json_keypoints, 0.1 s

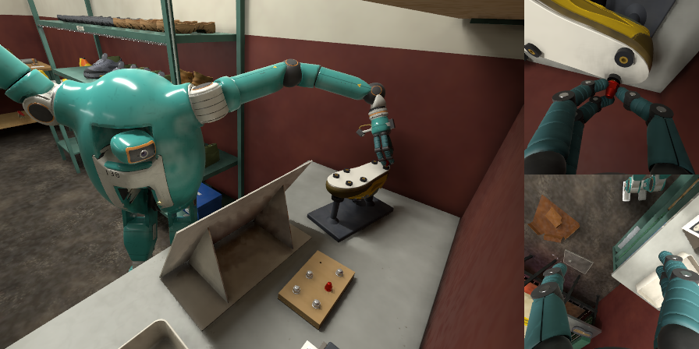R 365 -306 468, 0 0 -100, 0 100 0, 126, tips 0 -75 146, 12 74 147, -12 74 147. L 93 830 203, 56 17 -81, -63 72 -28, 4, tips 0 14 144, 12 -12 146, -12 -3 144. Base. Camera 850 334 600, -86 8 -51, 7 100 4
{"right": {"points": [364.6, -305.9, 587.6, 364.7, -378.9, 467.6, 364.7, -232.8, 467.6], "thumb": [0.0, -74.9, 145.6], "index": [11.5, 73.6, 146.7], "middle": [-11.5, 73.6, 146.7]}, "left": {"points": [26.0, 809.7, 300.4, 85.6, 839.3, 199.8, 101.0, 821.6, 206.7], "thumb": [0.0, 13.9, 144.4], "index": [11.5, -12.4, 146.5], "middle": [-11.5, -2.8, 143.9]}, "base": [0.0, 0.0, 0.000]}

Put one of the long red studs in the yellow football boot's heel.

{"left": {"points": [26.0, 809.6, 295.4, 87.0, 837.7, 195.4, 99.6, 823.2, 201.1], "thumb": [0.0, 8.8, 142.3], "index": [11.5, -4.5, 143.5], "middle": [-11.5, -2.3, 143.7]}}
